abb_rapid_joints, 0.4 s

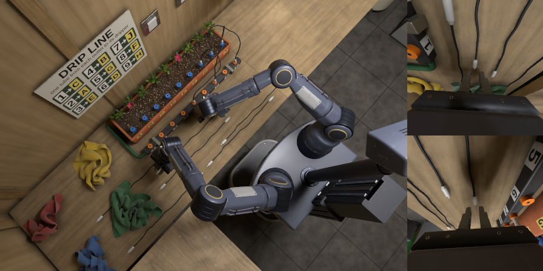R joints -19 73 34 65 -66 98 -25, 497 21 49, 0 -50 -87, 100 0 0, 18. L joints 33 40 25 91 -76 67 -61, 494 457 49, 0 50 -86, -100 0 0, 19. Torso joints 505. Base. Camera 275 393 1307, 14 -15 -98, -72 -69 0
T_ROB_R: MoveAbsJ [-19.3,73.0,34.3,65.2,-65.5,98.2,-24.6], vmax, fine, tool0;
T_ROB_R: g_MoveTo 17.6;
T_ROB_L: MoveAbsJ [33.0,39.6,24.7,91.1,-76.3,66.6,-61.0], vmax, fine, tool0;
T_ROB_L: g_MoveTo 18.6;
Set_torso [504.5];
Set_base [0.0,0.0,0.0];

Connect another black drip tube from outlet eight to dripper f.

T_ROB_R: MoveAbsJ [-17.9,75.7,34.4,65.9,-68.0,95.7,-23.5], vmax, fine, tool0;
T_ROB_L: MoveAbsJ [32.7,43.0,23.1,91.0,-78.4,64.4,-57.6], vmax, fine, tool0;
Set_torso [506.9];
